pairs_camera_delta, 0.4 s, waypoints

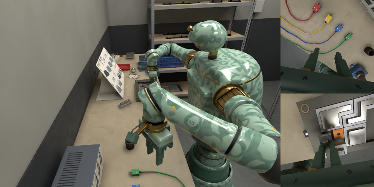R 83 -52 1220, 4 86 50, -6 -50 86, 13. L 45 195 561, 4 86 50, -50 -42 76, 40. Base. Camera 662, -4 -86 -50

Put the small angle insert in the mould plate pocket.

R: position x=+1 y=-2 z=+2 rotation rx=-0.4 ry=+0.2 rz=-0.3 grip=-13 | L: position x=+0 y=+0 z=+0 | base forward=+0 left=+0 turn_left=+0.0
